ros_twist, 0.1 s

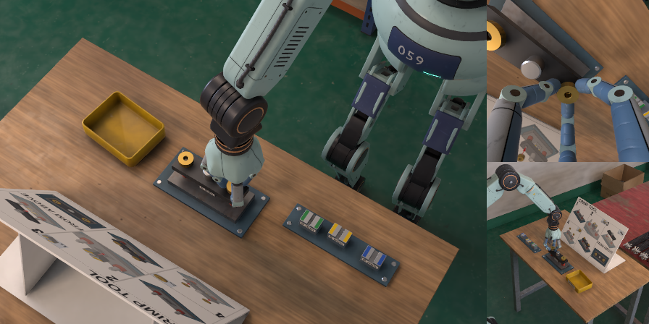R 507 -144 79, 0 0 -100, -17 99 0, 23, tips 0 -19 147, 17 10 146, -17 10 146. Base. Camera 996 180 1191, -42 -26 -87, -54 84 1

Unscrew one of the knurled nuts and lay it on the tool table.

twist: {linear: {x: 0.001, y: 0.003, z: 0.010}, angular: {x: 0.02, y: 0.01, z: 0.43}}
gripper: {position: 0.008}
thumb: {thumb_x: 0.000, thumb_y: 0.000, thumb_z: 0.000}
index: {index_x: 0.000, index_y: 0.000, index_z: 0.000}
middle: {middle_x: 0.000, middle_y: 0.000, middle_z: 0.000}
cmd_vel: {linear: {x: 0.000, y: 0.000}, angular: {z: 0.00}}
